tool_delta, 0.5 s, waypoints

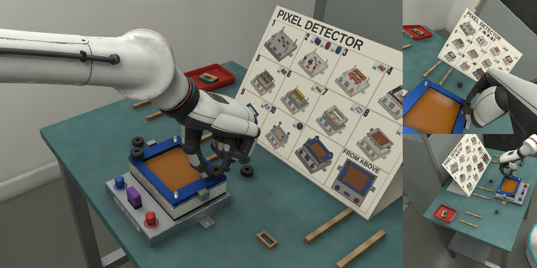R 19 515 602, 0 100 0, 86 0 51, 10, tips 23 45 176, 22 88 179, 10 64 90, -15 60 79, -32 59 72. Base. Camera 611, -1 59 81, 100 2 0

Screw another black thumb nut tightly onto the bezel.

R500499502499500557490t498507498i502488496m500500499r500500500l501500500 B500500500
